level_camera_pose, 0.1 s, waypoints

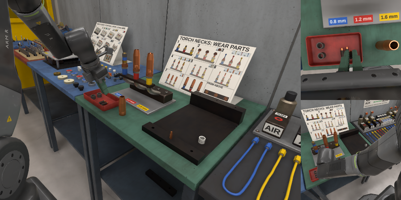R -175 319 707, 25 93 26, 72 0 -69, 7. Base. Camera 390, 2 45 89, 100 -5 0
R456580427525593526572500431007 B500500500

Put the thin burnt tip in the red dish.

R459583428526593526572500431000 B501500500
